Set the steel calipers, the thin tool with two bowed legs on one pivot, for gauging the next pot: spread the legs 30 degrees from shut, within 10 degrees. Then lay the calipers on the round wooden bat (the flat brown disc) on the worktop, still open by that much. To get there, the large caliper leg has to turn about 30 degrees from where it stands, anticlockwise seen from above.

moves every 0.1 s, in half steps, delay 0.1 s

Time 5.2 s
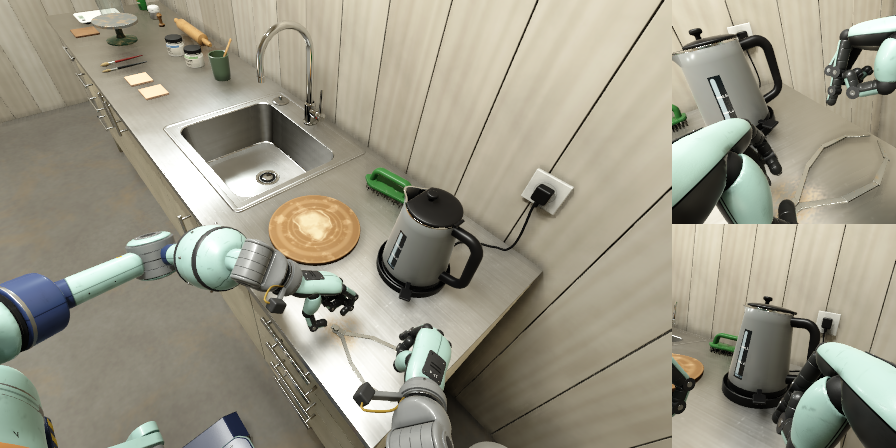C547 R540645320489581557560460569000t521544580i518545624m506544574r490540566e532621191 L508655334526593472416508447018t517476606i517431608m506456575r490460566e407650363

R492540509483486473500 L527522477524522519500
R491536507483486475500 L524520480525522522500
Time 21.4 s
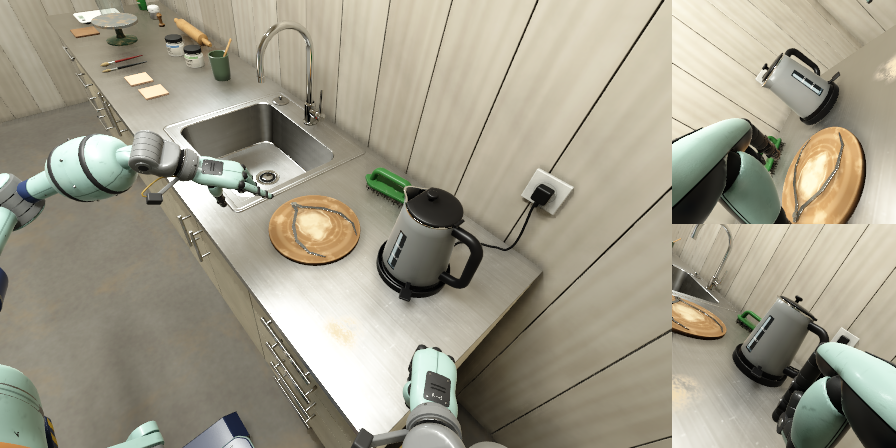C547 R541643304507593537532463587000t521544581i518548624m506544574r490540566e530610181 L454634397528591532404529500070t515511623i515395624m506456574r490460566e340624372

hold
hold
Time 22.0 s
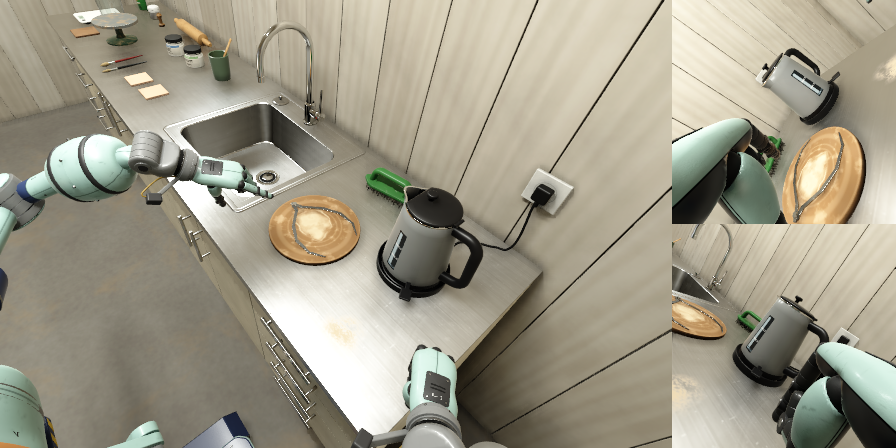C547 R541643304507593537532463587000t521544581i518548624m506544574r490540566e530610181 L454634397528591532404529500072t515512623i515394624m506456574r490460566e340624372

hold
hold
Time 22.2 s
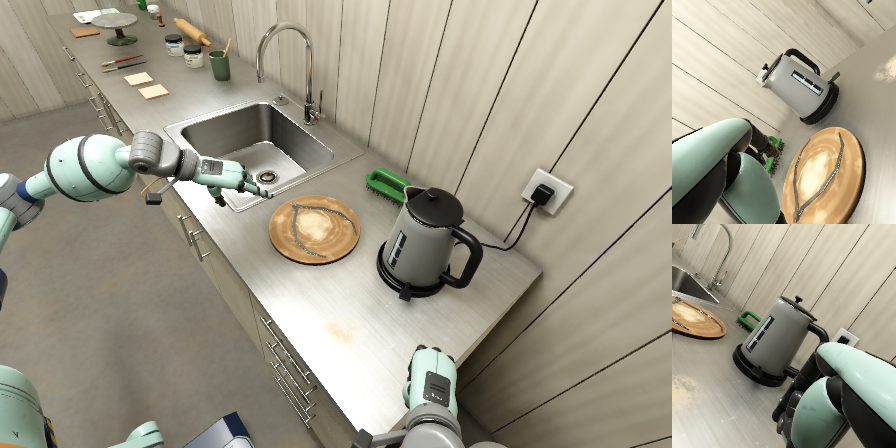C547 R541642304507593537532463587000t521544581i518548624m506544574r490540566e530610181 L454634397528591532404529500072t515512623i515394624m506456574r490460566e340624372

hold
hold
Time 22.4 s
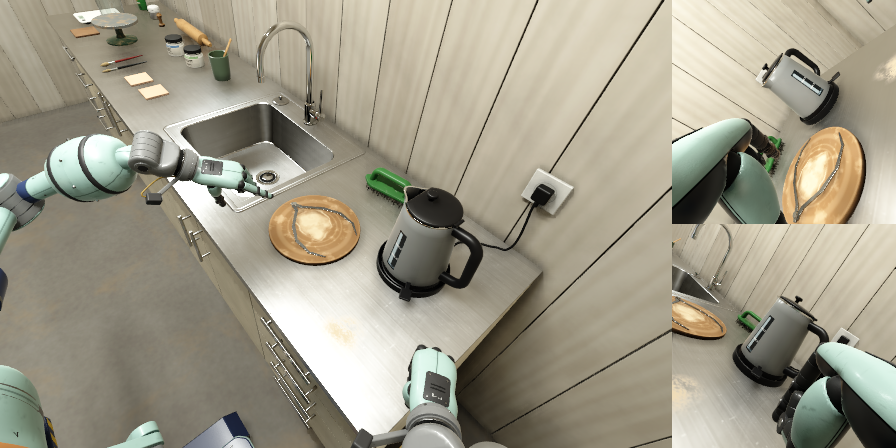C547 R541643304507593537532463587000t521544581i518548624m506544574r490540566e530610181 L454634397528591532404529500072t515512623i515394624m506456574r490460566e340624372

done
